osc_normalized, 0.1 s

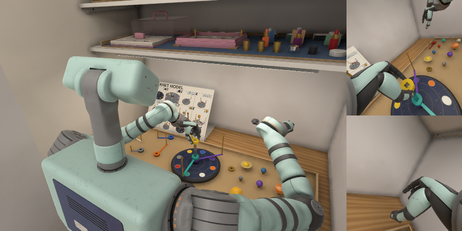R 670 -296 201, 52 6 -85, 71 -58 40, 35, tips 13 6 104, 13 71 105, 5 37 62. L 504 41 161, -11 -35 -93, -95 32 0, 16, tips 11 -19 104, 12 -59 105, 5 -37 53. Base. Camera -220 -345 737, 72 50 -48, 54 -84 -6

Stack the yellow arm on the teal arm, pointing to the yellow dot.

[0.000, 0.000, 0.000, 0.000, 0.000, 0.000, 0.13, 0.000, 0.000, 0.000, 0.000, 0.000, 0.000, 0.000, 0.000, 0.000, 0.000, 0.000, -0.013, 0.000, 0.000, 0.000, 0.96, 0.000, 0.000, 0.000, 0.000, 0.000, 0.000, 0.000, 0.000, 0.000, 0.000, 0.000, 0.000]
